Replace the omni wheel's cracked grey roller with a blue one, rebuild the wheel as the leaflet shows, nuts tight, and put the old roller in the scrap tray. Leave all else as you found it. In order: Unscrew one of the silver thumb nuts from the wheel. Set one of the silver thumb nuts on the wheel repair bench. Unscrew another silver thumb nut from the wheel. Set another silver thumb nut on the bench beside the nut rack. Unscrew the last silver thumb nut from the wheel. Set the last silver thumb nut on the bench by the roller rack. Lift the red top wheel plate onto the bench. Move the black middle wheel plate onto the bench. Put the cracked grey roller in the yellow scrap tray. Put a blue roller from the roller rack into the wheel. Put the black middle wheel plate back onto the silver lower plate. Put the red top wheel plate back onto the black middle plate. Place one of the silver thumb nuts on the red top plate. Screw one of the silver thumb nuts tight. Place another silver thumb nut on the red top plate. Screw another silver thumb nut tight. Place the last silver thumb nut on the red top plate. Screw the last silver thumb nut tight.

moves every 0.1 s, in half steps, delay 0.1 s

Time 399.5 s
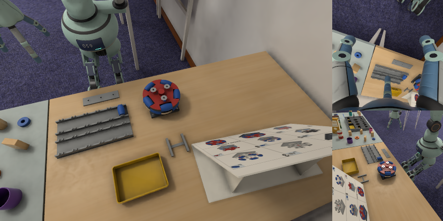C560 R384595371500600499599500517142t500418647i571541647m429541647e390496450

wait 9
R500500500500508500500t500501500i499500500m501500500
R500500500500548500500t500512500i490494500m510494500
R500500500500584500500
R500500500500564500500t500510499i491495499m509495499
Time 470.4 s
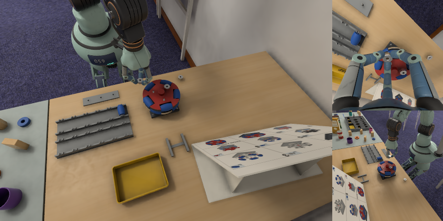C560 R478615353500600499595500531017t500484646i514508646m485508646e434503408

R450528533500606500500
R454538530500606500500
R461552526502604501500
R470568520502596501500
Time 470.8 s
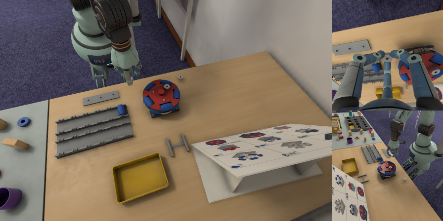C560 R468622360500600499589499455017t500484646i514508646m485508646e430501411

R484576512500570500500
R495574505498540500500
R500548500500516500500
R500522500500504500500t500511495i485492492m516491492
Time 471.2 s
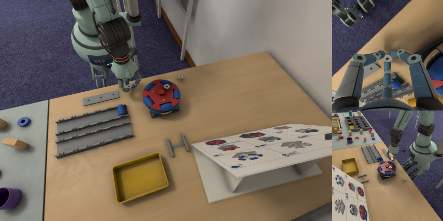C560 R465638362500600500561500421017t500484646i514508646m485508646e433505404

R498506500t500504499i495497498m506497498
Rt500499500i501500500m499500500
Rt500497500i503501500m498502500
Rt500496499i504502499m496502499
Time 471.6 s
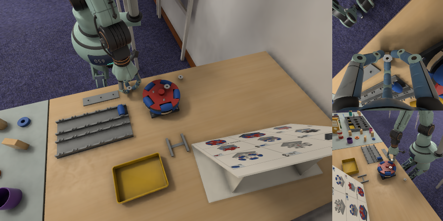C560 R465639362500600500560500420020t500483647i515509647m483509647e434506402

hold
Rt500498500i503502500m498501500
Rt500498500
Rt500498501
hold
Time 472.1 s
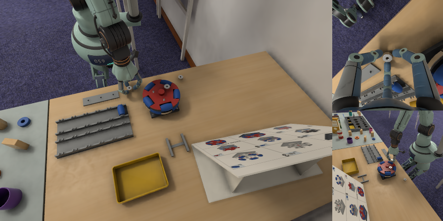C560 R465639362500600500560500420029t500478646i519511646m480511647e434506402

hold
R500484500
R502466500500502500500t500505500i496498500m505498500
R502446500500512500500
R502434500500526500500t500506500i496498500m505498500
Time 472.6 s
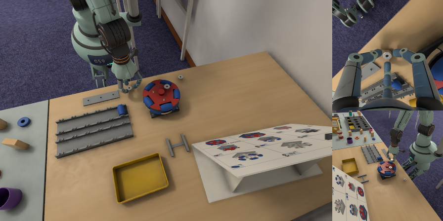C560 R465636362500600500560500420028t500478647i519511646m481511647e433504405

R514428497500554500500t500502500m502499500
R527432491500582502500t500505498i494497498m506496497
R540446488500596502500t500502500i498499500m502499500
R546462487500600500500t500506498i494496497m507496497
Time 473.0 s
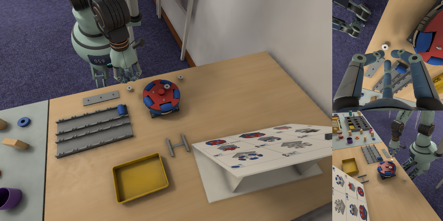C560 R468621361500600499525499403017t500484646i514508646m486508646e429500412

R552472485500602500500t500510495i488493493m512493493
R554478485500604500500t500499501i501501501m499501501
R556486484500602500500m495503503
R558490484500602500500t500494503
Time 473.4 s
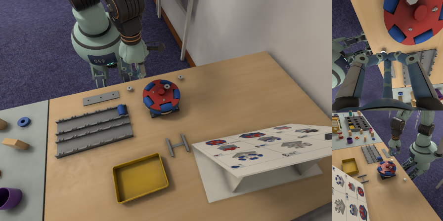C560 R479614358500600500451500413001t500491644i507504643m493504643e432501411

R560494483500602500500
R560498483500602500500
R562502483500602500500
R562506483498602500500
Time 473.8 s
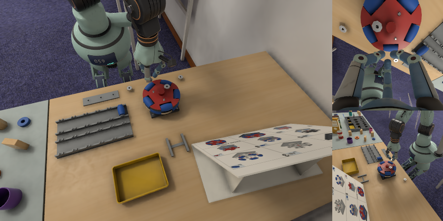C560 R491612355500600500404500470014t500485647i513508646m487507646e439505407

R558520484498598500500
R552528485498584500500
R533522492500552498500
R510508498500518498500
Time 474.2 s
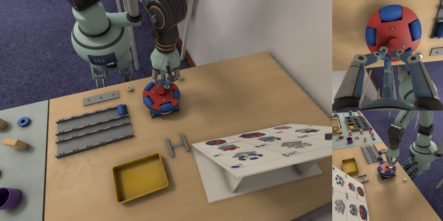C560 R505616351499600500410499544014t500485647i513508646m487507646e449512401

hold
hold
R500514500
R500526500500492500500
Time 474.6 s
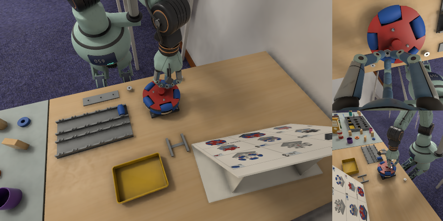C560 R505617351500600500412500547014t500485647i513508646m487507646e449512401

R500520500500450500500
R500506500500406500500
R500506500500384500500
R500506500502380500500i501499501
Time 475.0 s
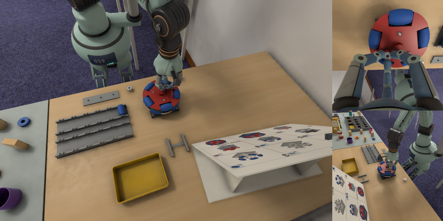C560 R505620351500600500401500513014t500485647i513509646m487507646e449513400

R500506500502378500500
R498506500502378500500i501498501m500501501
R498506500500378498500i501498500
R500506500500380498500i501498500
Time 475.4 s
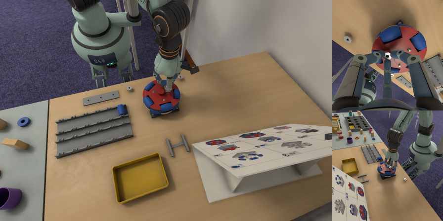C560 R505620351500600500428500431015t500485647i513509647m487507646e450513400

R500506502502378500500i501498500
R500506502502378501500m501500500
R498506500500378500500t500501500
R498506500500376500500
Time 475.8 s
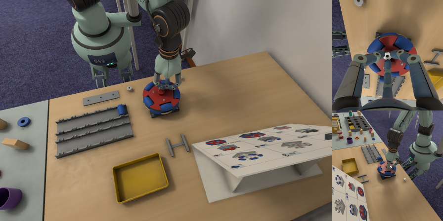C560 R505620351500600500508500400015t500484647i513508647m486508647e450513400

R498506500502376500500i501498500
R500506500502378500500t500501499m501499500
R500506500500380500500i500497500
R498506500500378500500
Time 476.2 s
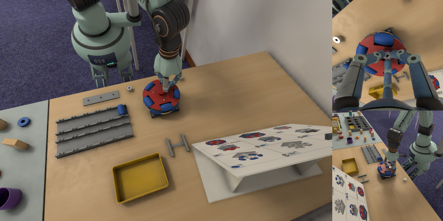C560 R505620351500600500584500445015t500485647i514508647m487508647e449513400

R498504500500378500500t500502500
R498506500500380500500
R498506500500378500500m501498499
R500506500502378500500
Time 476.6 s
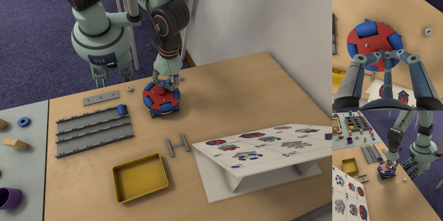C560 R505619351500600500595500531015t500485647i514508647m487508647e449513400

R500506500500378500500
R498506500500378500500m501498499
R500506500500378500500i499497499
R500506500500378500500
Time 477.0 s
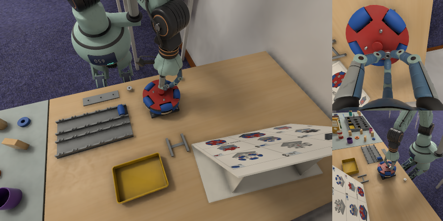C560 R505619351500600500535500594015t500485647i514508647m486508647e449513400

R500506500500380500500
R500504500500388500500
R500496500502426500500
R500490500502480500500t500499499i500500499m501500499
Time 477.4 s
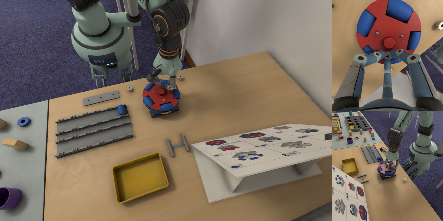C560 R505619351500600499450500587015t500485647i514506647m486507647e449513400

R500492500500544500500
R500496500498594500500t500498500i501503500m499502500
R500498502500618502500t500498501
R500500502500620502500i501502501
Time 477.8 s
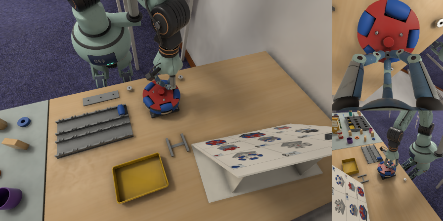C560 R505618351500600500472500596015t500484646i514507646m487507646e449513401

R500500500500622500500
R500500500498622500500t500501500
R500500500500622502500t500505498i494497497m505497498
R500502500500620502500t500501500i499500500m500500501
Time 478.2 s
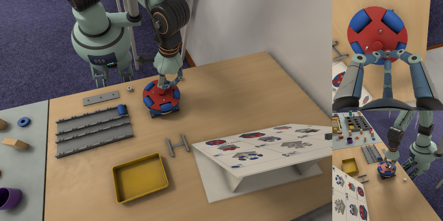C560 R505618351500600500566500575017t500484647i515508647m486508646e449513401

R500500498500622500500t500506497i492495496m507496496
R500500500500620500500t500499501i502501501m498501501
R500500500500622500500i502501501m499500501
R500500500500620502500
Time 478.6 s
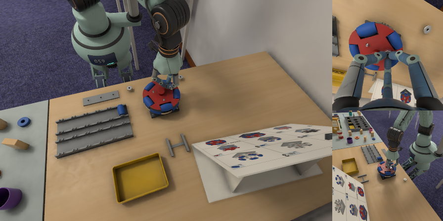C560 R505618351500600500600500505007t500488645i509506644m490506644e449512401

R500500500500620502500
R500500500498620500500
R500500500498622500500
R500500500500622500500
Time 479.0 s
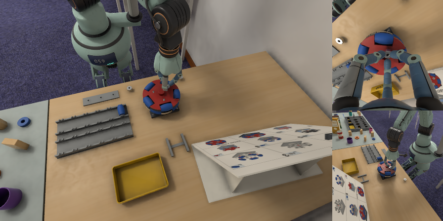C560 R505618351500600500567500426014t500485647i513508646m487507646e449513401

R500500500500620500500
R500500500500620500500
R500500500500620502500
R500500500500620502500
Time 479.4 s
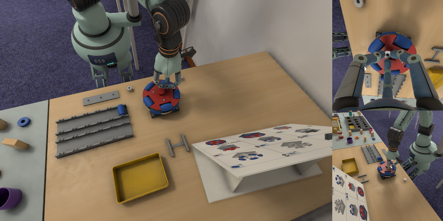C560 R505618351500600500483500401014t500485647i513508646m487507646e449512401

R500500500498620500500
R500500500498620500500
R500500500500620500500
R500500500500622500500
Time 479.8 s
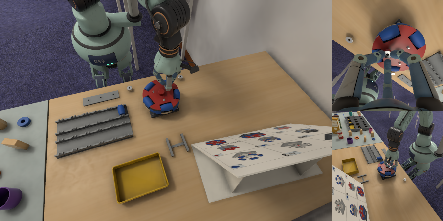C560 R505618351500600500412500452014t500485647i513508646m487507646e449513401

R500500500499618502500
R500500500500612502500
R500500500500570500500
R500500500
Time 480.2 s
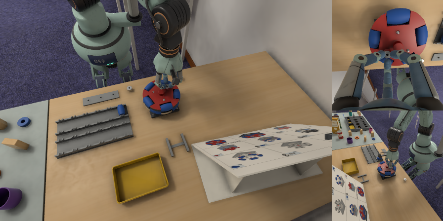C560 R505618351500600500407500537014t500485647i513508646m487507646e449513401

hold
R500500502500500500500
R500500500
R500502500
R500510500
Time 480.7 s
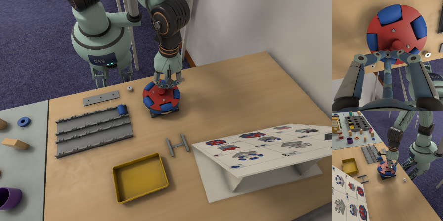C560 R505618351500600500412500547014t500485647i513508646m487507646e449512401

R500516500500492500500
R500512500500450500500
R500508500500406500500
R500508500500382500500i500499501m500501501
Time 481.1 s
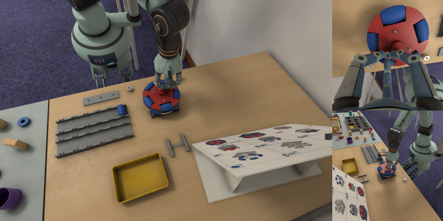C560 R505619351500600500406500534014t500485647i513508646m487507646e449513400

R500506500500378500500
R500506500500378500500m500502501
R500508500502378500500
R500506500502378500500
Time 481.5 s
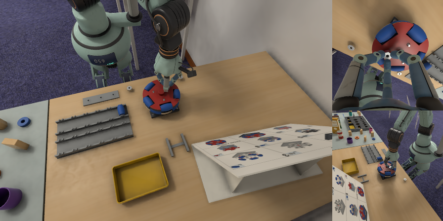C560 R505619351500600499414500449014t500485647i512508647m487507647e449513400

R500506500502378500500i501498500
R500506500500378500500
R500506500500380500500
R500506500502378500500i501498500
